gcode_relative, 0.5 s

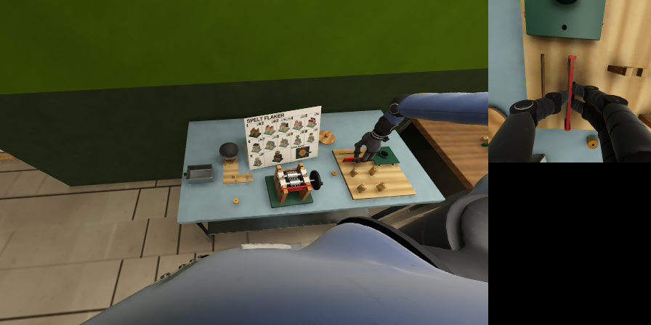R 566 -776 40, -2 0 -100, -99 12 2, 2, tips 0 -12 176, 15 12 179, -15 12 178. Base. Camera 124 -26 893, 53 -10 -84, -20 -98 -1

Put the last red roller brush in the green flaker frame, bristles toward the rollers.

G91 G1 X0.0 Y0.6 Z11.7 A0.0 B0.0 C0.0 S0.0
